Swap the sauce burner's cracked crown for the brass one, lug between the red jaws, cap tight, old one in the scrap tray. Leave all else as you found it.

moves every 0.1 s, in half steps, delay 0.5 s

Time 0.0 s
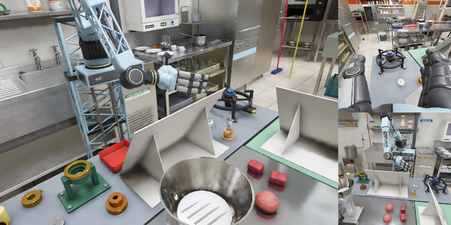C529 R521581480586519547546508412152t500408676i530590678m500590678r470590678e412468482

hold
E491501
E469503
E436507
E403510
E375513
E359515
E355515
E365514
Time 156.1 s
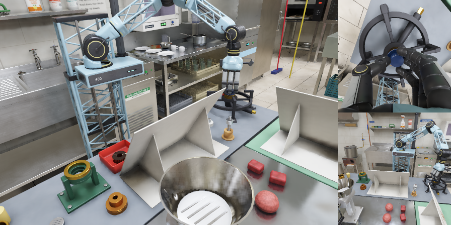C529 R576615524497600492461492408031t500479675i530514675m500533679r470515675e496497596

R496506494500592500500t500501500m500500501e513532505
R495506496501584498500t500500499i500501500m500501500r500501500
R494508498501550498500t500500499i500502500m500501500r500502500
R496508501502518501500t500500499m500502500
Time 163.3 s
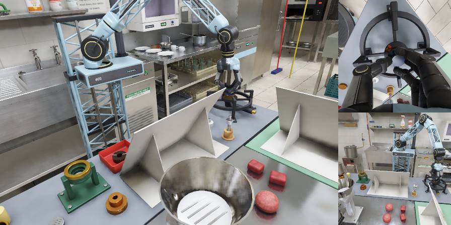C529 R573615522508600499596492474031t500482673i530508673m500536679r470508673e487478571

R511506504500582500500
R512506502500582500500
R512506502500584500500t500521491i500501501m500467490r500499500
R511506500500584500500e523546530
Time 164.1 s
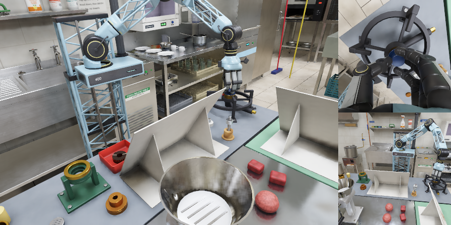C529 R575615524501600492510492401031t500482673i530508673m500536679r470508673e493491592

R496500501500488500500
hold
R495500502
Ri500499499m500464489
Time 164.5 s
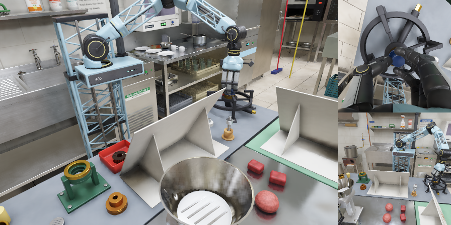C529 R577615524496600493453492412031t500483674i530507673m500537680r470507673e497500597

hold
R496502501500504500500
R496504501500510500500
R496508501500516500500
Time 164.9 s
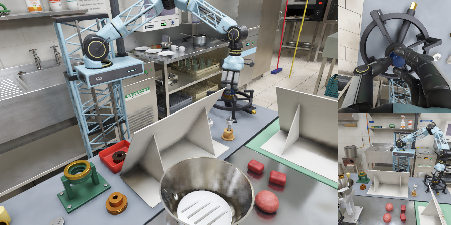C529 R577615524496600493450492414031t500483674i530506673m500537680r470505673e498500597

R497508501502520501500
R496508501501522503500e508518507
R495508502502522501500e507518509
R497508503500522500500e504512506
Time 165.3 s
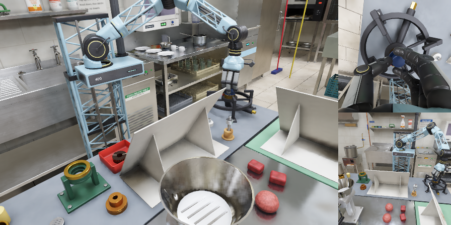C529 R577615524496600493449492415031t500483674i530505672m500537680r470505673e498500597

R497508501500522500500e505512504
R497508501500520500500
hold
hold
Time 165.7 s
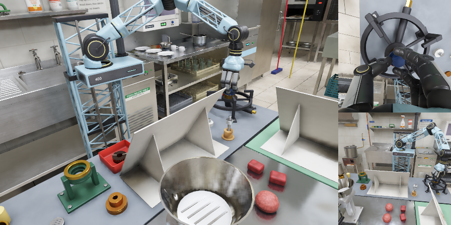C529 R578615524495600494439492421031t500483674i530505672m500537680r470505673e499502597

hold
R498506499503512499500
R501506498503520499500
R501506498503522499500
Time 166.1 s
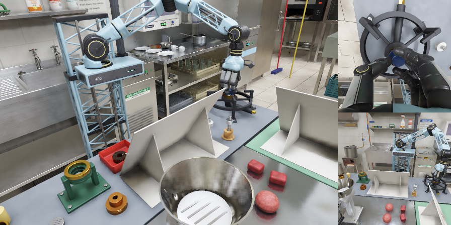C529 R577615524494600493430491430031t500483674i530505672m500537680r470505673e499504598

R499506497501522498500
R498506499501522498500
R498506499503522499500
R498506499503522499500
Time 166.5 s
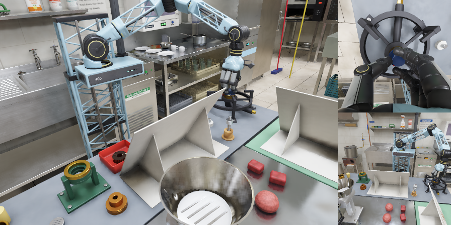C529 R577615524494600494427491432030t500483674i530505672m500537680r470505673e499504599

R498506499503522499500
hold
R497506501500508500500
hold
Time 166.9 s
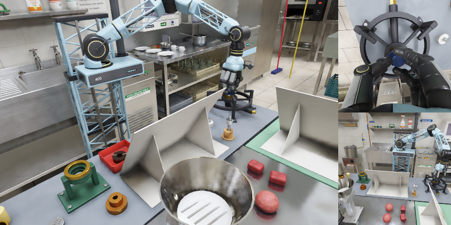C529 R578615524493600494419491443030t500483674i530504672m500537680r470505673e500506598

hold
R494506500503504499500t500516493m500476494r500499500
R492506499503502499500t500506498m500490498r500499500
R492506499t500500499m500501500r500501500
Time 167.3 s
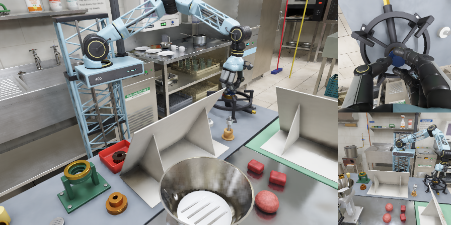C529 R578615523493600496413492452031t500483674i530504672m500536680r470505673e501506598

R492506499500504500500t500500499i500501500
Rt500501499i500502500m500502500r500502500
Rt500501500i500502500m500502500r500502500
R491504497500504500500t500499500i500504500m500503500r500504500
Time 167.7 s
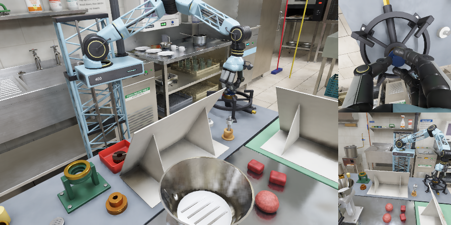C529 R578615523493600496413492452031t500482674i530504672m500536680r470505673e501506598

R487498493t500498500i500504501m500502500r500504501
R487480493500504500500t500494500i500513503m500504499r500511502e496494505
R491456497499502497500t500496500i500517504m500500499r500511503
R485430501495488485500t500494500i500517504m500502499r500515503
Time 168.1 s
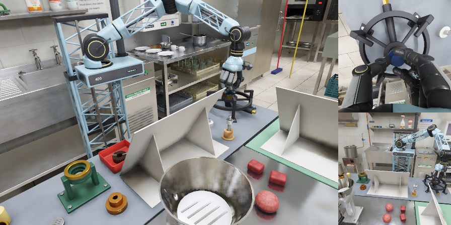C529 R577615523493600496413492452035t500479674i530505672m500537680r470506673e501506598

R476418506489474473500t500495501i500511503m500500499r500512503
R469432508487470466500t500494500i500510502m500504499r500513502e419408549
R469454508485470465500t500492500i500510501m500507499r500512501e419418541
R472470507485470465500t500497500i500505501m500503500r500506501e420418520
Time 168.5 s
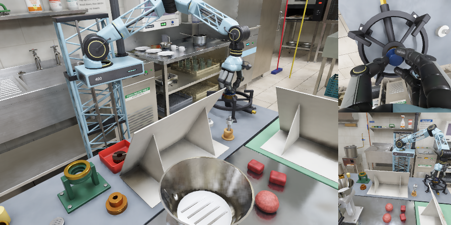C529 R576614523493600496412492453044t500473675i530511673m500540680r470511674e500505598

R473472505486472467500t500495500i500505500m500504500r500506500e426424505
R475474504487474470500t500494500i500507500m500506500r500507500e433428485
R479478505489476473500t500495500i500504500m500502500r500504500
R480480503490478475500t500496500i500504500m500504500r500504500
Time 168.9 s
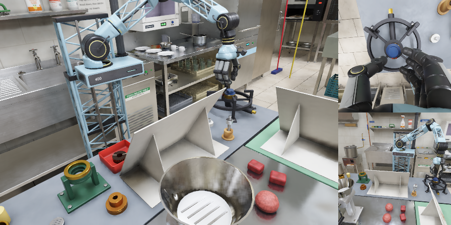C529 R572599523512599491420504441051t500468676i530528677m500542678r470527677e487488605

R478480501491480478500t500494500i500506500m500506500r500506500
R487486502493486485500t500491500i500509500m500509500r500509500
R493494502t500489500i500511500m500511500r500511500
R499498502t500488500i500511500m500511500r500511500
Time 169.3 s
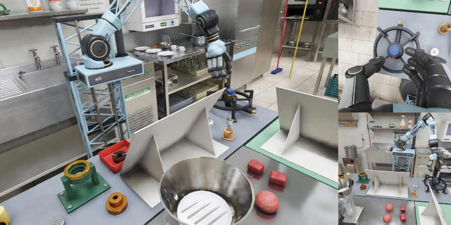C529 R567593524538592487437515424063t500462675i530536678m500548678r470536678e471472606

R500500500500500500500t500488500i500512500m500512500r500511500
Rt500488500i500511500m500510500r500511500
Rm500506500
Rm500502500r500504500
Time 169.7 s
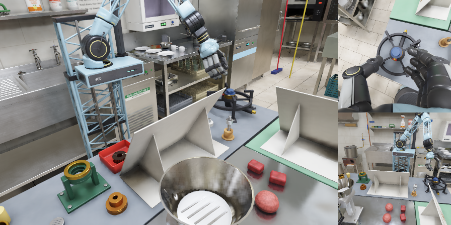C529 R564589525553584487451518415076t500455675i530543678m500554678r470543678e459458593

Rm500499500
Rm500498500
Rm500497500
Rm500497500
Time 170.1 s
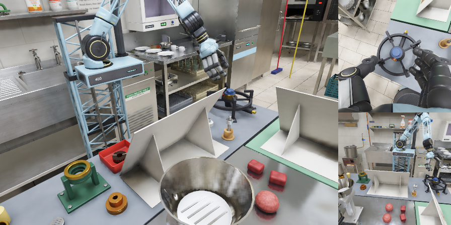C529 R564589525554583487452518414103t500442676i530557678m500568678r470557678e459458593

Rm500497500
Rm500497500
Rm500497500
Rm500497500
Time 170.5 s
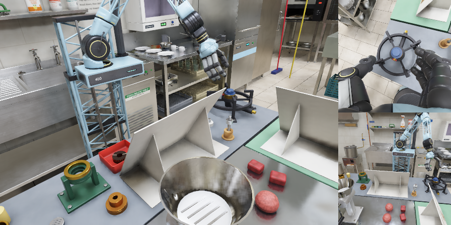C529 R564589525554583487452518414109t500438675i530560678m500569678r470560678e459458593

Rm500497500
Rm500497500
Rm500497500
hold
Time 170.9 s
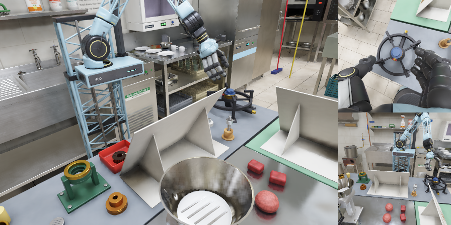C529 R564589525554583487452518414105t500437676i530560678m500566678r470560678e459458593

hold
hold
hold
hold
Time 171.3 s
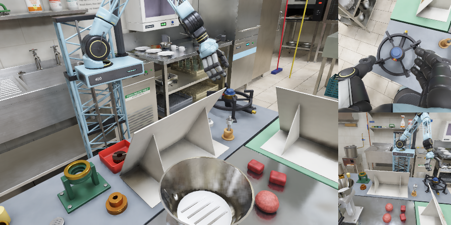C529 R564589525554583487452518414105t500437676i530560678m500565678r470560678e459458593

done
